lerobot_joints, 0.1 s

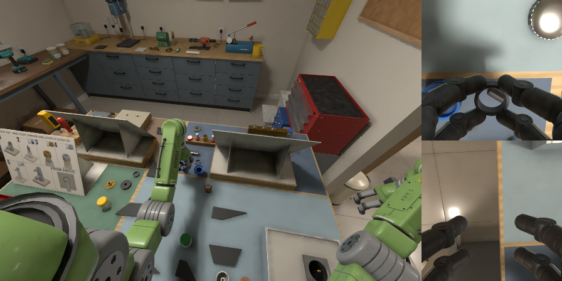R joints 43 2 76 35 119 149 -14, 430 -520 171, 0 0 -100, 0 100 0, 44, tips 18 -30 146, 18 30 147, -18 30 147, -18 -30 147. L joints 5 3 42 73 105 165 9, 516 236 98, -1 -1 -100, 1 100 -1, 9, tips 19 13 145, 18 -13 145, -18 -13 145, -18 13 145. Torso joints 756. Base. Head 11 47. Camera 112 14 763, 67 13 -73, 19 -98 0
{"right_j1.pos": 42.7, "right_j2.pos": 2.5, "right_j3.pos": 76.2, "right_j4.pos": 34.6, "right_j5.pos": 119.0, "right_j6.pos": 149.1, "right_j7.pos": -13.8, "right_grip.pos": 35, "right_thumb_x.pos": 18.4, "right_thumb_y.pos": -30.2, "right_thumb_z.pos": 146.4, "right_index_x.pos": 18.4, "right_index_y.pos": 30.2, "right_index_z.pos": 146.8, "right_middle_x.pos": -18.4, "right_middle_y.pos": 30.2, "right_middle_z.pos": 146.8, "right_ring_x.pos": -18.4, "right_ring_y.pos": -30.2, "right_ring_z.pos": 146.8, "left_j1.pos": 5.4, "left_j2.pos": 2.6, "left_j3.pos": 42.0, "left_j4.pos": 73.3, "left_j5.pos": 105.0, "left_j6.pos": 165.1, "left_j7.pos": 8.8, "left_grip.pos": 7, "left_thumb_x.pos": 19.0, "left_thumb_y.pos": 12.8, "left_thumb_z.pos": 145.4, "left_index_x.pos": 18.4, "left_index_y.pos": -12.6, "left_index_z.pos": 145.1, "left_middle_x.pos": -18.4, "left_middle_y.pos": -13.0, "left_middle_z.pos": 145.5, "left_ring_x.pos": -18.4, "left_ring_y.pos": 12.5, "left_ring_z.pos": 145.3, "t1.pos": 756.1, "forward.pos": 0.0, "left.pos": 0.0, "turn_left.pos": 0.0, "pan.pos": 11.1, "tilt.pos": 47.0}

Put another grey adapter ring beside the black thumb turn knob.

{"right_j1.pos": 42.7, "right_j2.pos": 2.5, "right_j3.pos": 76.2, "right_j4.pos": 34.5, "right_j5.pos": 118.9, "right_j6.pos": 149.1, "right_j7.pos": -13.8, "right_grip.pos": 36, "right_thumb_x.pos": 18.4, "right_thumb_y.pos": -30.2, "right_thumb_z.pos": 146.4, "right_index_x.pos": 18.4, "right_index_y.pos": 30.6, "right_index_z.pos": 146.9, "right_middle_x.pos": -18.4, "right_middle_y.pos": 30.6, "right_middle_z.pos": 146.9, "right_ring_x.pos": -18.4, "right_ring_y.pos": -30.5, "right_ring_z.pos": 146.9, "left_j1.pos": 8.4, "left_j2.pos": 20.0, "left_j3.pos": 21.2, "left_j4.pos": 75.6, "left_j5.pos": 110.4, "left_j6.pos": 159.4, "left_j7.pos": 32.2, "left_grip.pos": 0, "left_thumb_x.pos": 18.4, "left_thumb_y.pos": 6.3, "left_thumb_z.pos": 142.7, "left_index_x.pos": 18.4, "left_index_y.pos": -4.8, "left_index_z.pos": 142.4, "left_middle_x.pos": -18.4, "left_middle_y.pos": -3.0, "left_middle_z.pos": 141.6, "left_ring_x.pos": -18.4, "left_ring_y.pos": 3.7, "left_ring_z.pos": 141.8, "t1.pos": 756.1, "forward.pos": -0.2, "left.pos": 0.0, "turn_left.pos": 0.0, "pan.pos": 11.1, "tilt.pos": 47.0}
